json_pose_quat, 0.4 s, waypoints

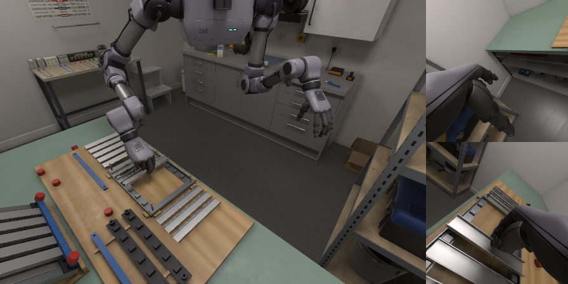R 293 -357 58, 0 0 -100, 86 51 0, 0, tips 15 40 124, 21 53 125, 5 53 125, -12 43 56, -28 40 51. L 410 260 214, 0 0 -100, -100 0 0, 96, tips 15 12 123, 26 -105 124, 5 -106 125, -16 -106 122, -40 -102 103. Base. Camera 933 -315 634, -76 27 -60, 32 95 2
{"right": {"position": [0.293, -0.357, 0.058], "rotation": [0.001, -0.496, -0.868, -0.002], "gripper": 0.000, "thumb": [0.015, 0.040, 0.124], "index": [0.021, 0.053, 0.125], "middle": [0.005, 0.053, 0.125], "ring": [-0.012, 0.043, 0.056], "little": [-0.028, 0.040, 0.051]}, "left": {"position": [0.410, 0.260, 0.214], "rotation": [0.000, -0.707, 0.707, 0.000], "gripper": 0.096, "thumb": [0.015, 0.012, 0.123], "index": [0.026, -0.105, 0.124], "middle": [0.005, -0.106, 0.125], "ring": [-0.016, -0.106, 0.122], "little": [-0.040, -0.102, 0.103]}, "base": [0.000, 0.000, 0.000]}

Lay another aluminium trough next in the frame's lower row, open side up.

{"right": {"position": [0.292, -0.359, 0.050], "rotation": [-0.005, -0.494, -0.869, 0.009], "thumb": [0.016, 0.048, 0.121], "index": [0.021, 0.048, 0.124], "middle": [0.005, 0.050, 0.124]}}
